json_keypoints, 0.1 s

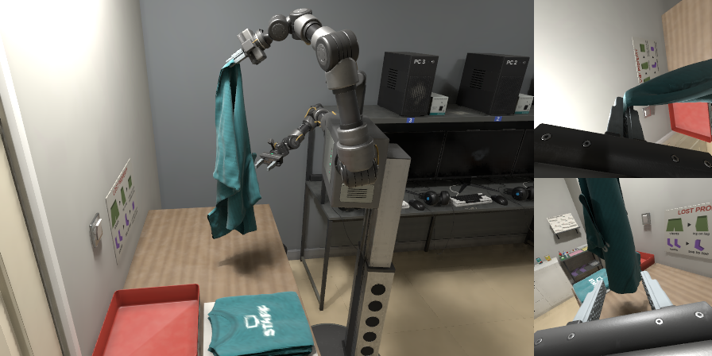R 407 -275 397, 41 90 -14, 91 -42 1, 55. L 515 17 909, 81 -14 -57, -52 27 -81, 3. Base. Camera 332 1342 1025, 3 -92 -39, -100 -4 2
{"right": {"points": [357.5, -382.6, 413.6, 372.9, -258.9, 396.4, 441.5, -290.4, 396.8]}, "left": {"points": [417.8, 33.5, 977.3, 508.9, 19.9, 899.6, 520.8, 13.8, 917.9]}, "base": [0.0, 0.0, 0.000]}

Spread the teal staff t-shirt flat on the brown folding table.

{"right": {"points": [357.4, -382.6, 413.6, 372.8, -258.9, 396.5, 441.3, -290.4, 396.9]}, "left": {"points": [417.5, 33.6, 977.6, 509.4, 19.6, 901.0, 519.9, 14.2, 917.2]}}
